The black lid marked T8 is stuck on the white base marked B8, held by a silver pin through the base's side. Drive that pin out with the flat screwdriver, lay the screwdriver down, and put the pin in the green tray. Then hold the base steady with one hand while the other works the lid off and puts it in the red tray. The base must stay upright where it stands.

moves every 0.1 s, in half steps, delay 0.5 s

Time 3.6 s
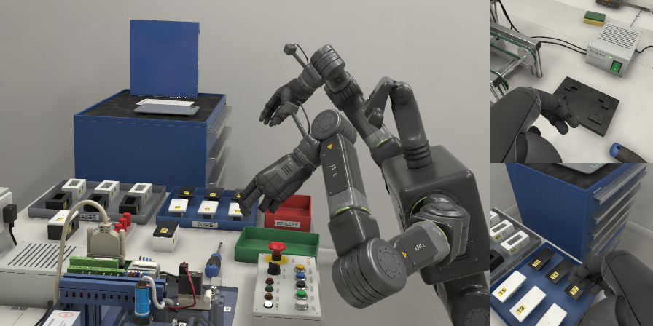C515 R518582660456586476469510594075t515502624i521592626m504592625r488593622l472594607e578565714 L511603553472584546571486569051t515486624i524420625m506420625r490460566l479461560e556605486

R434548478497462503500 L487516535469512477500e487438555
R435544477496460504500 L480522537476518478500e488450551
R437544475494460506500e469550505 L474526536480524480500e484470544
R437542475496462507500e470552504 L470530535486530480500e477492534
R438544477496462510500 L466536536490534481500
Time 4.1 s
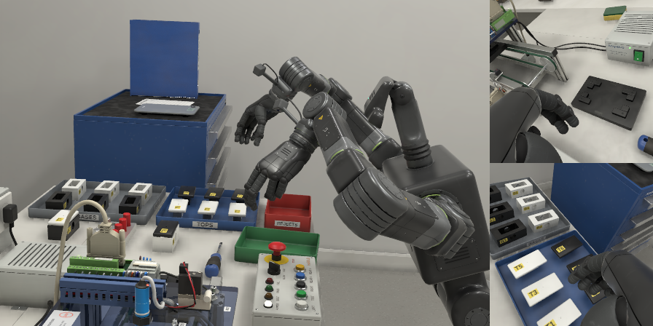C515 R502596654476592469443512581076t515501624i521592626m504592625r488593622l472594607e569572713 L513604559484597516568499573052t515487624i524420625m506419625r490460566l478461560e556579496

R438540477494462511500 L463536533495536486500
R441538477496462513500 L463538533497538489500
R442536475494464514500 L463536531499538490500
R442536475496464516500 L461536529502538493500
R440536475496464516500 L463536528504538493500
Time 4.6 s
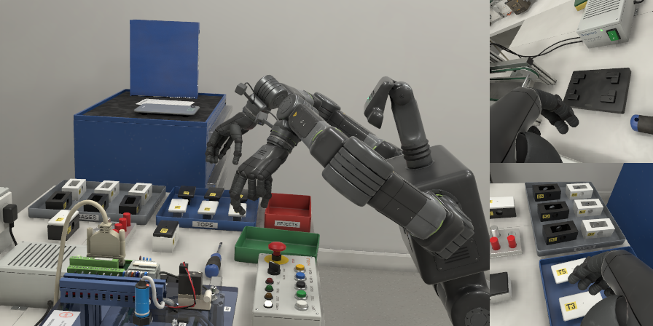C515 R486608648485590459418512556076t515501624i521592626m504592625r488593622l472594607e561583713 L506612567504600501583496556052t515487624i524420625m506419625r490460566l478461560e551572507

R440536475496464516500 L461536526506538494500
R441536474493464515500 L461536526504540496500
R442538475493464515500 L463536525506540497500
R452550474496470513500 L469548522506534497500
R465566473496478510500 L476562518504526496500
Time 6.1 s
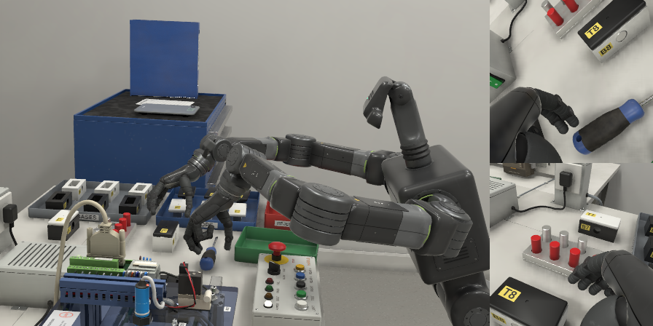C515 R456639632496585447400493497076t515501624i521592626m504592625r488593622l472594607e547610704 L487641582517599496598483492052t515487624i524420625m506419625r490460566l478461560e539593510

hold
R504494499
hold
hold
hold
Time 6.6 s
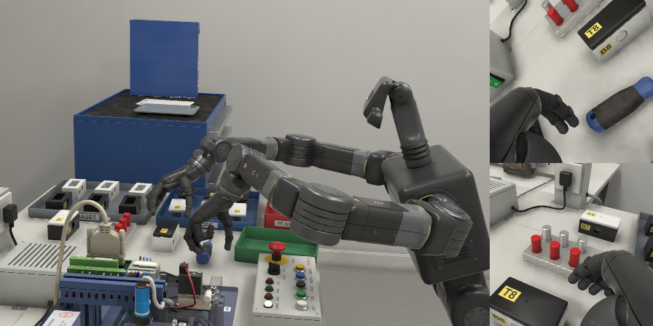C515 R456639632496585447400493497076t515501624i521592626m504592625r488593622l472594607e547610704 L487642582517599496598483492052t515487624i524420625m506419625r490460566l478461560e539593510

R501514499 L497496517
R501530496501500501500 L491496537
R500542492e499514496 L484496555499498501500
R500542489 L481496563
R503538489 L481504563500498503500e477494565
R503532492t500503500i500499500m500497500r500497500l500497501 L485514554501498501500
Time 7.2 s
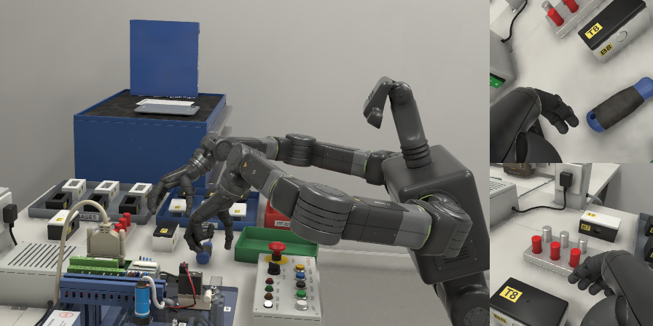C515 R456639632496585447400493497076t515501624i521592626m504592625r488593622l472594607e547610704 L487641582517599496598483492052t515487624i524420625m506419625r490460566l478461560e538593511

R501516496t500505500i500497500m500495500r500495500l500496502 L494528531
R501504496t500505500m500495500r500495500 L500540511
Rt500505500i500497500m500495500r500495500l500494501 L503542500
Rt500505500i500497500m500495500r500495500l500496500 L504536499
Rt500504500i500497500m500495500r500495500l500499499 L501522499
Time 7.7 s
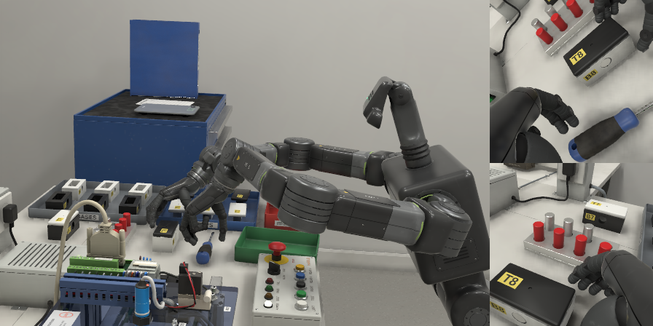C515 R456649630496585447400493497076t515501624i521592626m504592625r488593622l472594607e547614704 L482642597516599496598484493052t515487624i524420625m506419625r490460566l478461560e533592525

Rt500504500i500497500m500495500r500495500l500502499 L501508499
Rt500504500i500497500m500495500r500495500l499503498 L501498499
Rt500504500i500497500m500495500r500495500l499503498 Lt500496500i500503500m500503500
Rt500504500i500497500m500495500r500495500l499504498 Lt500494500i500505500m500505500
Rt500504500i500496500m500495500r500495500l499508498 Li500505500
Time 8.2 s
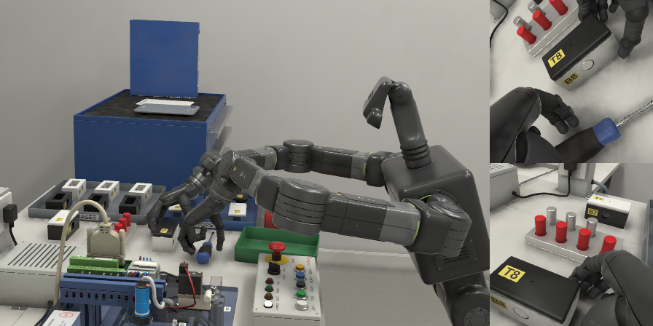C515 R456651630495585447400493497062t515509624i521587626m504584625r488585622l473583611e547614703 L482651599516599497598484493052t515487624i524420625m506419625r490460566l478461560e531597526

Rt500504500i500496500m500498500r500495500 Lt500496500i500505500m500505500
R503498500t500499500i500496500m500500499r500495500 Lt500496500i500505500m501505500
Ri500495500r500495500 Lt500496500i500505500m501505500
Ri500495500r500495500 Lt500496500i500505500m500505500
Rt500507499i500496499m500499500r500501500 Lt500496500i500505500m500505500
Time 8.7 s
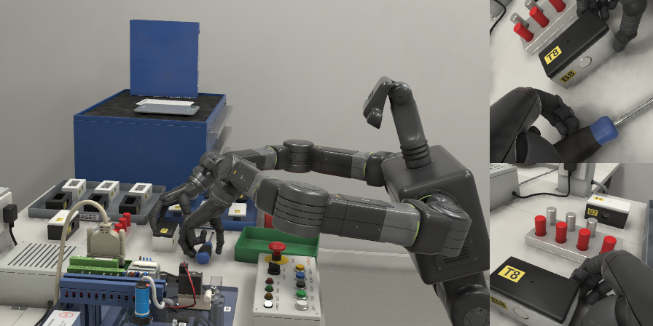C515 R456651630495585447400493497050t515514624i521583626m504577626r488577622l473583611e547614703 L482652599516599497598484493044t515483624i524424625m506423625r490460566l478461560e531597526

Rt501524496i500489498m500495499l500499500 Lt500496500i500505500m500505500
Rt503538490i500482496m500491498 Lt499500500i500501500m500505500
Rt504540487i499478495m500489497l500498501 Lt500492498i500504499m500503499r500500499
Rt504540487i499475494m500487497l500497501 Lt502476493i499511497m499509496r500500497l500500498
Rm500486497r500498500 Lt504462485i498518494m499516492l501500497
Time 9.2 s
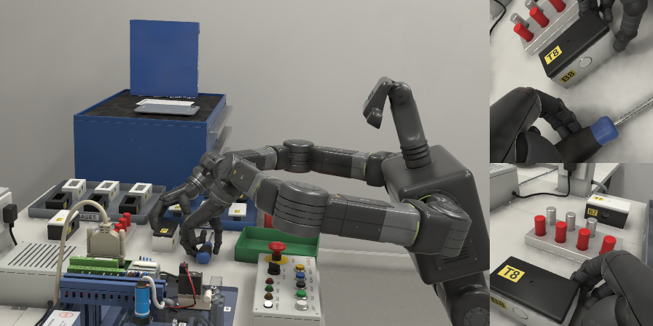C515 R456651630495585447400493497049t515513624i521577626m504577625r488569622l472590609e547614703 L482652599516599497598484493031t515477625i524431625m506431625r490460566l478461560e531597526

Rl500499500 Lt504461483i497520493m499518491r500500497
Lt504461483i497521492m499519491r500500497l501499497
Lr500500497
Lr500500497l500500498
Lr500500497l500500498
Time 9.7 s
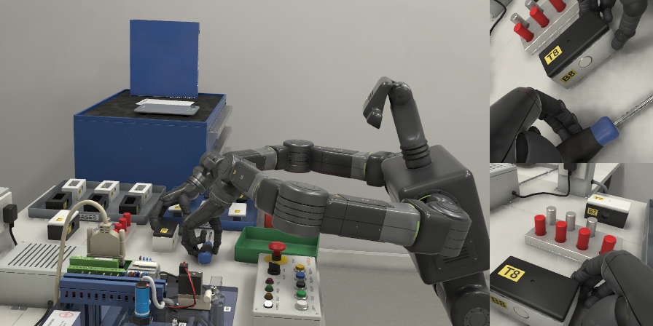C515 R456651630496585447400493497044t515518624i521578625m504576625r488572622l472587610e547614703 L482652599516599497598484493026t515475624i524433625m506433625r490460564l478461559e531597526

hold
Lt505461483r500499497l500499498
L503486500
L503464500
L516448499500492500500r499499499l500499499
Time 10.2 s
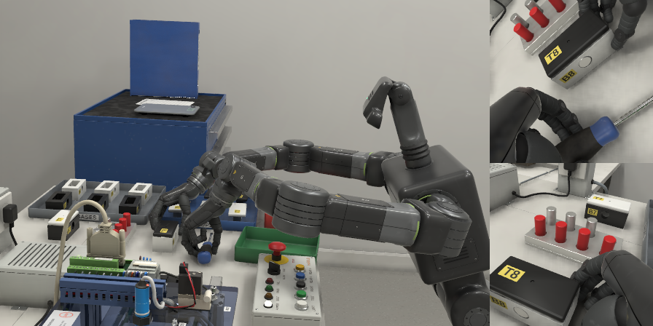C515 R456651630496585447400493497044t515518624i521578625m504576625r488570622l472587610e547614703 L482652599516599497598484493025t515474624i524434625m506434625r490460560l479460555e531597526

L538448496499478499500
L555458494499468496500e507466507
L564466494497462494500r500498499l500500499e507466510
L567472494497460494500e505470514
L567476497497462494500e504478513
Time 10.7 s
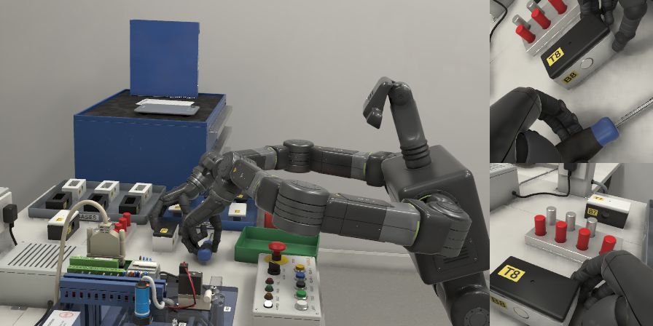C515 R456651630496585447400493497044t515518624i521578625m504576625r488570622l472587610e547614703 L482648599516599496599484494025t515474624i524434625m506434625r490459557l478459552e532594526

L564476497499462493500e503480517
L559480498497460491500e503480517
L552482502497460491500e504472524
L545484506497460491500e512456530
L538484510499460493500e515450536
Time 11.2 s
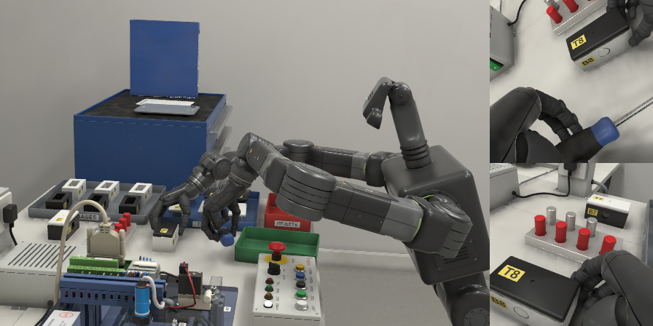C515 R456651630496585447400493497044t515518624i521578625m503576625r488570622l472587610e547614703 L496639598520598500595481523025t515474624i524434625m506434625r490457556l478458551e534586528

L532488513499460493500e511462540
L525490514499462493500e508472537
L522492514500462492500e508476534
L518492513500462492500e508478534
L514496514500464494500
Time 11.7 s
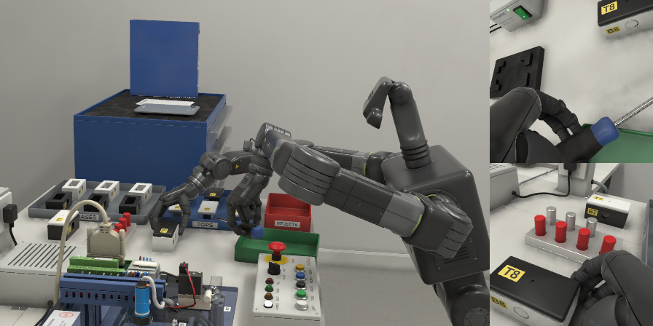C515 R456651630496585447400493497044t515518624i521578625m503576625r488570622l472587610e547614703 L509635599525597506580476554025t515474624i524434625m506434625r490457556l478458551e536577534

L504500516501464496500
L496504516501464496500
L488510517503466497500
L484512518504468499500
L481512518504468499500
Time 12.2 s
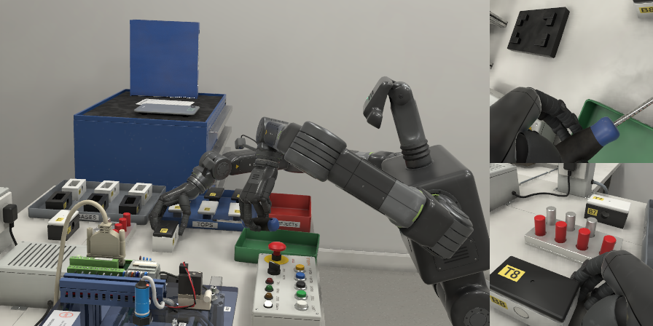C515 R456651630495585447400493497044t515518624i521578625m503576625r488570622l472587610e547614703 L515633603527595514556472578025t515474624i524434625m506434625r490457556l478458551e538570542

L480512520504468499500
L479514518504468499500
L480512517506468500500
Rt503539486m501486495l500499500 L481512515506470500500
L487508513503476500500e495510521
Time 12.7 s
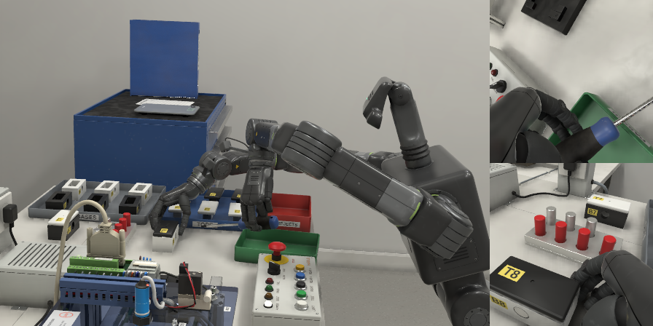C515 R456651630495585447400493497044t515518624i521578625m503576625r488570622l472587610e547614703 L513635609524594524529469591025t515474624i524434625m506434625r490457556l478458551e536574548

L493504507501486499500
L497498503501494501500
hold
hold
L503498497
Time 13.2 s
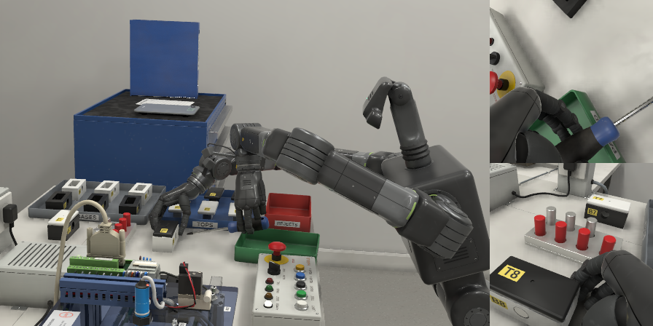C515 R456651630495585447400493497044t515518624i521578625m504576625r488570622l472586610e547614703 L507639614517593533503466594025t515474624i524434625m506434625r490457556l478458551e534578553

L500498497
L490500498500504503500
L479502498501506504500
L475504497501504504500i496522492m500519492
L477504497501502504500
L479502498
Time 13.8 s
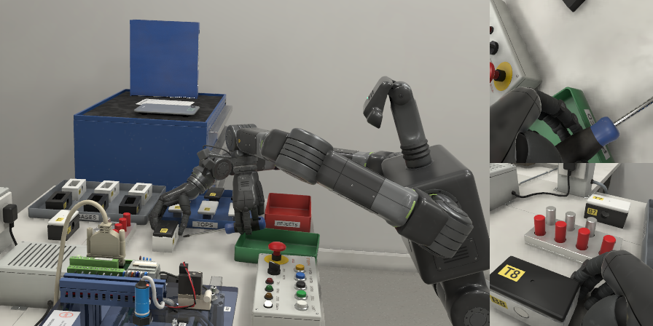C515 R456651630496585447400493497044t515518624i521578625m504576625r488570622l472586610e547614703 L506639615516593534499465594025t515474624i524434625m506434625r490457556l478458551e534578553

L480500500500500503500
L480502500500500503500
L480502500501500504500
L480502500501500504500
L480502500500500506500
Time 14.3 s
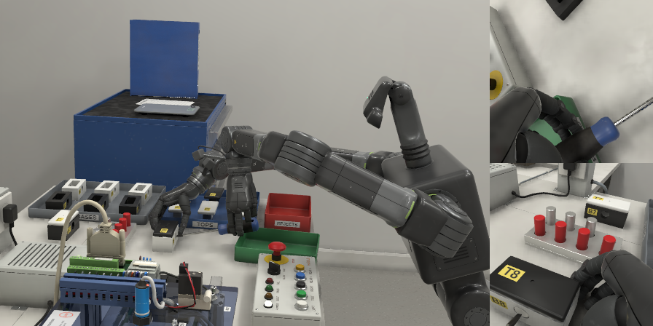C515 R456651630496585447400493497044t515519624i521578626m504577625r488570622l472586610e547614703 L501641615514593534503465594025t515474624i523434625m508434625r490457556l478458551e534580555

L482502498
L482502498
L482504498501500504500
L482506498501500507500
L482506498501500507500
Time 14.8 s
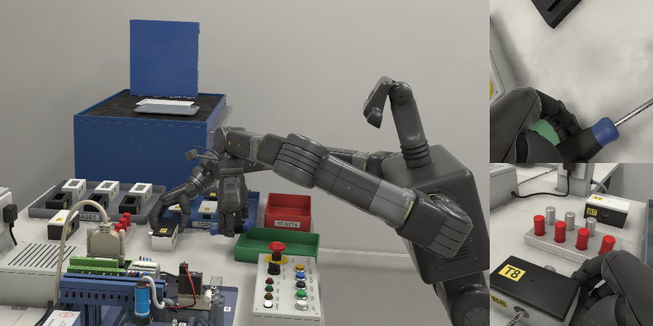C515 R456651630495585447400493497044t515519624i521578626m504577625r488570622l472586610e547614703 L495642615512593535503465594025t515474624i523434625m508434625r490457556l478458551e533581557

L483506500500500506500
hold
L499498499500500503500
L503496497
hold
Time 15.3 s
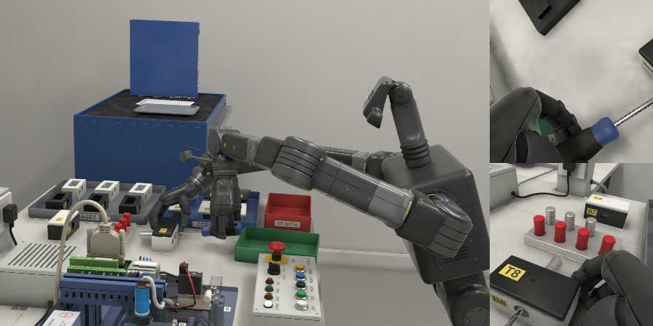C515 R456651630495585447400493497044t515519624i521578626m504577625r488570622l472586610e547614703 L490644615509593535505465593025t515474624i523434625m508434625r490457556l478458551e533583558

hold
hold
L517492497500500497500e504492499
L530488496500500494500
L541482496500500492500
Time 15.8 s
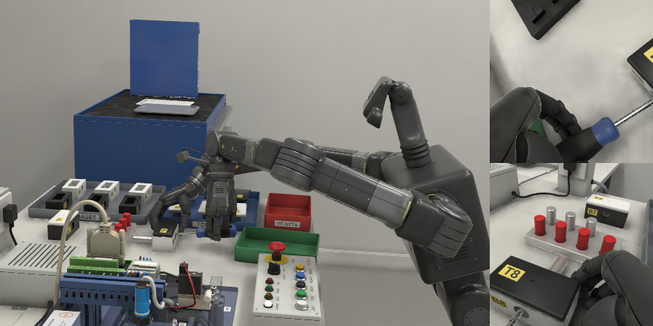C515 R456651630495585447400493497044t515519624i521578626m504577625r488570622l472586610e547614703 L488644615507594535506465594025t515474624i523434625m508434625r490457556l478458551e532584559

L544484496500500492500
L545484495500500492500
L545486495499500493500
L545484495500500494500t506461482i498521492
L543484489499502496500
L529482464494508497500e509480472
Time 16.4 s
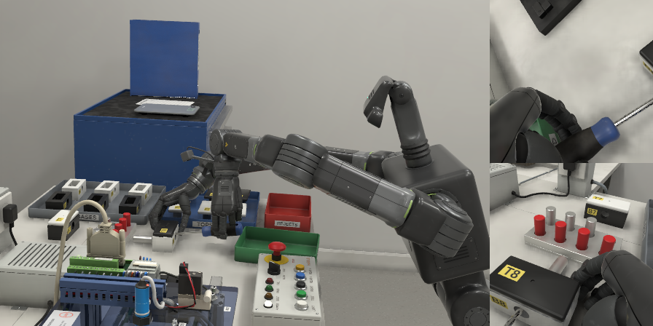C515 R456651630495585447400493497044t515519624i521578626m504577625r488570622l472586610e547614703 L494642615511593535504465593025t515474624i523434625m508434625r490457556l478458551e533581557

L512482435490516501500
L494488411487522507500
L479498404486526511500
L462516412486528517500
L451530424486526520500
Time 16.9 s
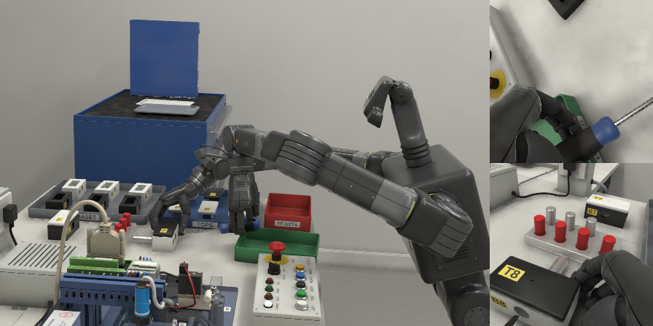C515 R456651630495585447400493497044t515519624i521578626m504577625r488570622l472586610e547614703 L505639613516593533503466594025t516474624i524434625m508434625r490457556l478458551e535577551

L454540444490520518500e497512475
L464542463493514515500
L479540481496508510500
L493534493499504504500t503470489i497516495m498514495
L500520500t501489498i499506499m499505499
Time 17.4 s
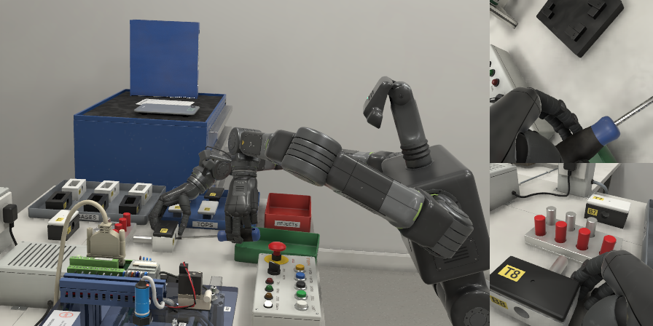C515 R456651630496585447400493497044t515519624i521578626m504577625r488570622l472586610e547614703 L499640592512597520526478594025t516474624i524434625m508434625r490457556l478458551e537575537

Lt500501500i500499500m501500500
Lt500501500m501499500
Lt500501499i500498499m500498499
Lt500501500i500498500m500498500
Lt500505500i500495500m500495500r500501501l500501501
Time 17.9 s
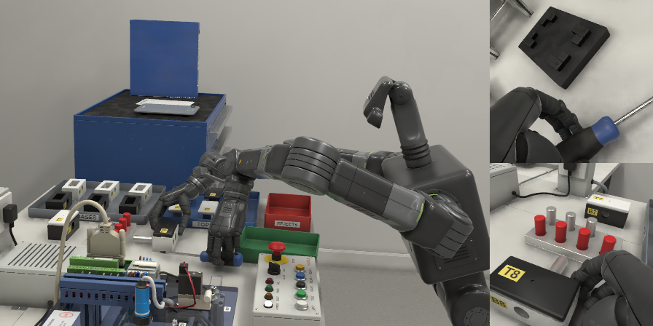C515 R456651630496585447400493497044t515519624i521578626m504577625r488570622l472586610e547614703 L492650585506599514536485592025t516474624i524434626m507434625r490457556l478458551e535578534

Lt499508500i500492500m499492500r500501502
Lt499505500i500494500r500502506l500501504
Lm499497500r500501504l501501503
Lr500501507l501501506
Li499500500m499500500r500501505
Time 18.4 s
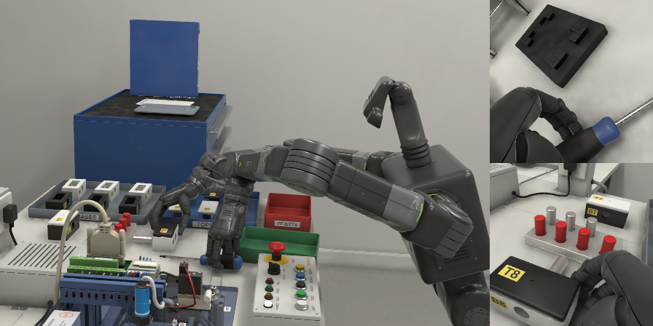C515 R456651630496585447400493497044t515519624i521578626m504577625r488570622l472586610e547614703 L492651585505599514536485592032t516478624i524430625m508431625r490457556l478458551e535578534

Lr500501503l501501504
Lr500500502l500500502
Lr500500501l500500501
hold
L503484497
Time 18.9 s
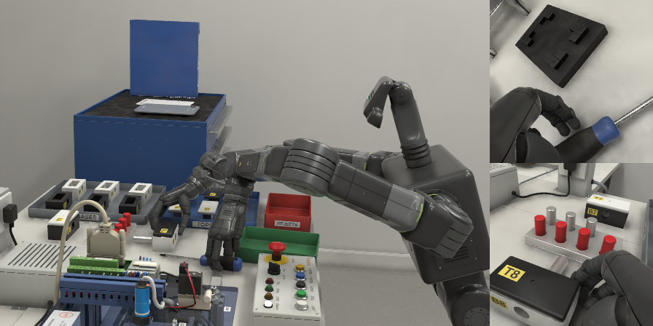C515 R456651630496585447400493497044t515519624i521578626m504577625r488570622l472586610e547614703 L492651585505599514536485592045t516483624i524424625m507424625r490459563l478461557e535578534

L503462497
L499442499499506501500t499499500i500501500m500501500
L491436503494518503500t500489498i500505499m500505499r500500499l501500499
L484446507493528504500t500498500i500502500m500502500r500500501l501500500e513474510
L483462511491534506500t500494500i500503500m500503500r500500499
L483476511491536506500t501481496i499510499m500509498r500500498l500500498
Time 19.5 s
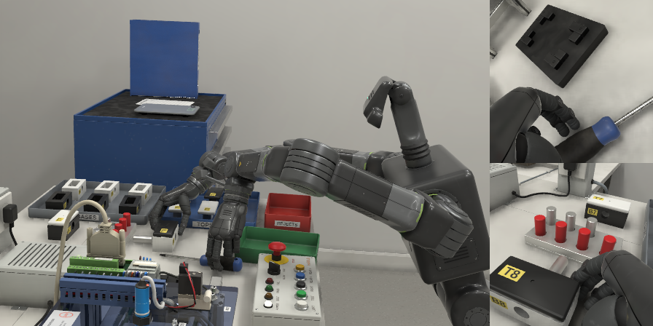C515 R456651630496585447400493497044t515519624i521578626m504577625r488570622l472586610e547614703 L492649585505599514536485592045t516483624i523424625m506424625r490460566l478461559e536577534

L483482514490538504500t500497500i500502500m500502500r500500499l500500501
L483484514491538506500t500507501i501498500m500498501r500500501l500500501
L480484514491540506500t499512502
L480486514491540506500
L480486514491538506500
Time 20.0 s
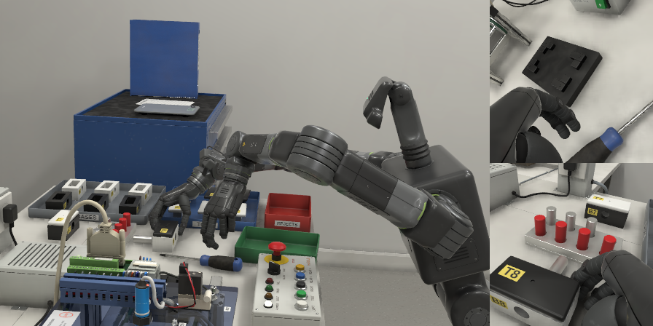C515 R456651630496585447400493497044t515519624i521578626m504577625r488570622l472586610e547614703 L489637586505600508554490584034t515476624i523428625m506428625r490460566l479461559e539572535

L481488515491538506500e500500500
L479490515491538506500e500500500
L479490515493538504500e500500500
L479490515493538504500
L479490515493538504500
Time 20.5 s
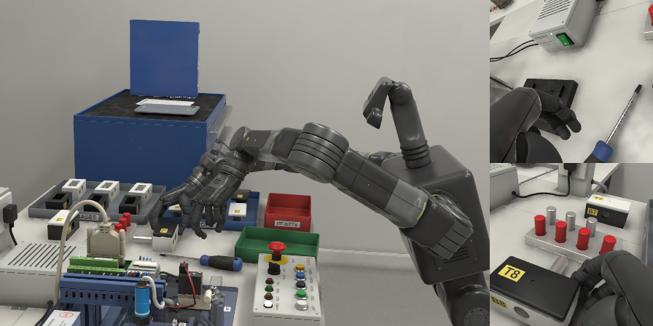C515 R456651630496585447400493497044t515519624i521578626m504577625r488570622l472586610e547614703 L484633589502600499580499561035t515478624i524428625m506428625r490460566l479461560e539571535

L477492517493540504500
Rt503538487m501484495l500499500 L477494517494538506500
L477494517494538506500
L479496515493538504500
L477496517493540504500e494512494
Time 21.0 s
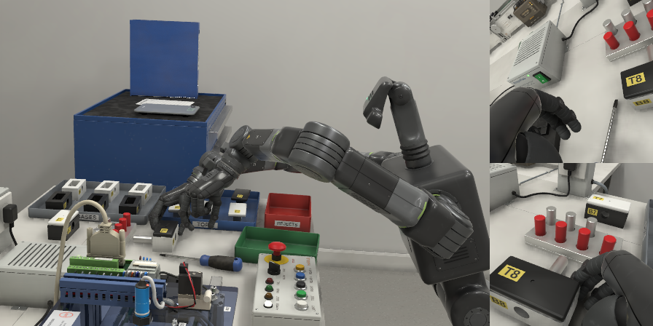C515 R456651630496585447400493497044t515519624i521578626m504577625r488570622l472586610e547614703 L477631593497600491595506531036t515479624i524428625m506428625r490460566l479461560e539571535

L477496517494540506500e494510497
L479496518494538506500
L477498520493538504500
L474498519494540503500
L476498518496540504500
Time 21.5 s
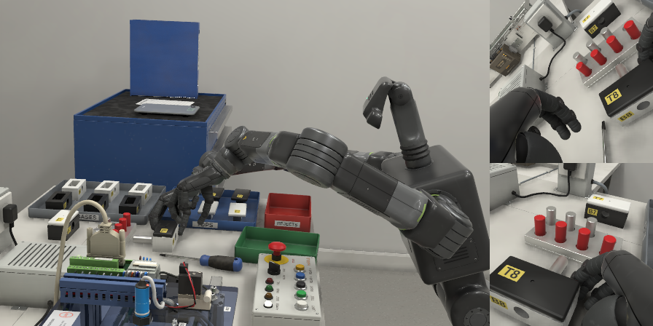C515 R456651630496585447400493497044t515519624i521578626m504577625r488570622l472585610e547614703 L471631598490599487599509496036t515479624i524428625m506428625r490460566l479461560e538574533

L474500517494538506500
L476498518494538506500
L476500518494540506500
L476500518496540504500
L474500517496538504500
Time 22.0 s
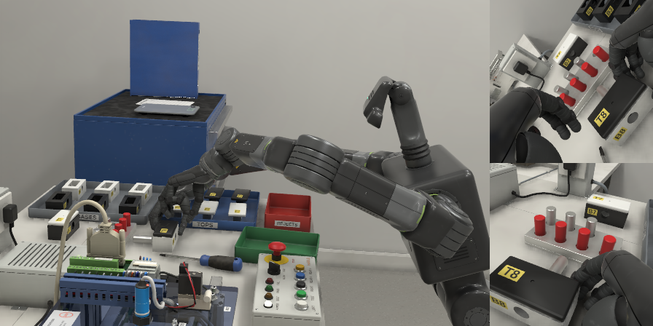C515 R456651630496585447400493497044t515519624i521578626m504577625r488570622l472585610e547614703 L464630603482597486592511462036t515479624i524428625m506428625r490460566l479461560e536578532

L474500519494538506500e484530521
L474502519494540506500e484534524
L474502519494540506500
L473504518494540506500
L474504519494540506500
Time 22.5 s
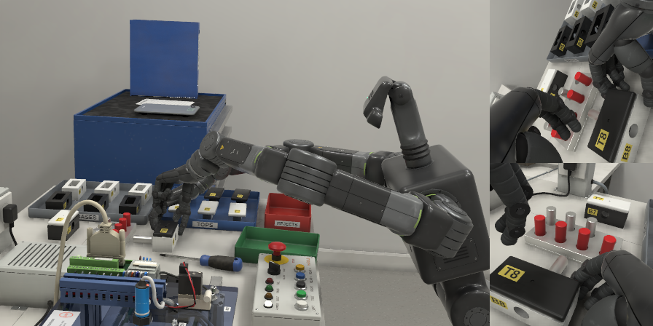C515 R456651630496585447400493497044t515519624i521578626m504577625r488570622l472585610e547614703 L457631608474596489573512433036t515479624i524428625m506428625r490460566l479461560e533585533

L474504519494538506500
L473508518494536506500
L472518517496534504500
L476530512497526503500
L483540505497514503500
